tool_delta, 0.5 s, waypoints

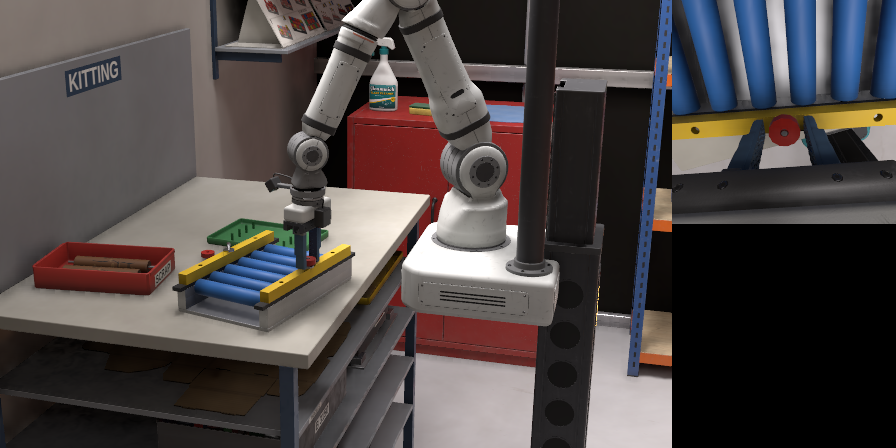R -59 684 1915, -1 100 0, 49 1 87, 41. Base. Camera 780, 0 30 95, 100 0 0

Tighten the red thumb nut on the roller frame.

R500500499500500362500 B500500500
